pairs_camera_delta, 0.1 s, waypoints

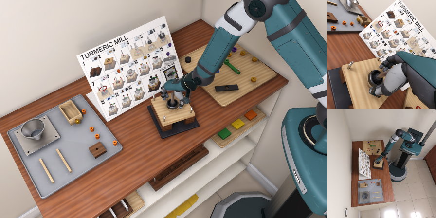R 38 -31 1207, 1 62 78, -79 -48 39, 61, tips 15 9 124, 21 85 126, 4 85 125. Base. Camera 1029, -1 -62 -78

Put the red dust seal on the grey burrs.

position x=+0 y=-13 z=-16 rotation rx=-0.1 ry=+0.2 rz=+0.3 grip=+1 thumb thumb_x=+0 thumb_y=+0 thumb_z=+0 index index_x=+0 index_y=+0 index_z=+0 middle middle_x=+0 middle_y=+0 middle_z=+0 | base forward=+0 left=+0 turn_left=+0.0
